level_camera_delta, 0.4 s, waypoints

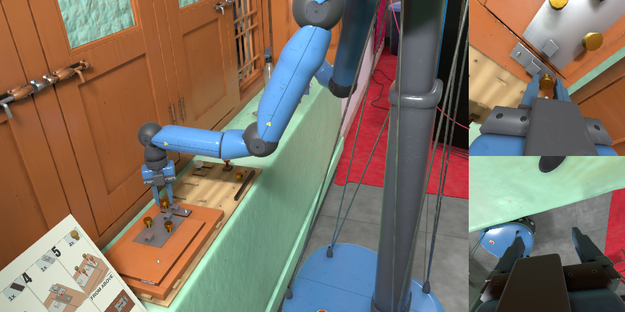R 234 658 1740, 0 100 0, 47 0 88, 94. L -283 717 1096, 1 100 0, -99 1 -16, 30. Base. Camera 791, -4 47 88, 100 9 0

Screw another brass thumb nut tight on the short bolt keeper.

R501500500 L500500499500488501470 B500500500
